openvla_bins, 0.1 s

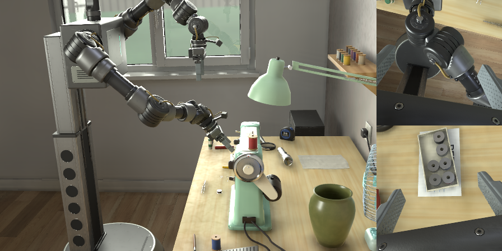R 193 92 2086, 68 68 26, 7 30 -95, 97. L 52 -217 1928, 5 95 30, -13 31 -94, 110. Camera 791, -5 -95 -30

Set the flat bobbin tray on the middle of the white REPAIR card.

115 121 125 128 128 128 255 128 128 128 128 128 128 255
